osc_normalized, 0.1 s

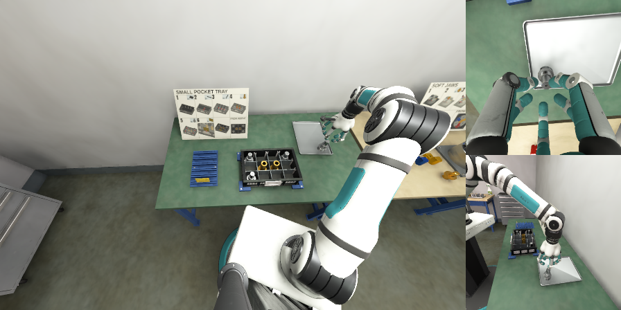R 704 -99 136, -1 0 -100, 78 -62 -1, 40, tips 0 -28 147, 27 -8 146, 16 23 146, -16 22 146, -27 -9 146. Base. Camera 8 210 800, 50 19 -85, 35 -94 0

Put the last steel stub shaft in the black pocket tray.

[0.013, -0.014, -0.021, 0.000, 0.000, 0.000, 0.50, 0.000, 0.000, 0.000, 0.000, 0.000, 0.000, 0.000, 0.000, 0.000, 0.000, 0.000, 0.000, 0.000, 0.000, 0.000, 0.000, 0.000, 0.000]
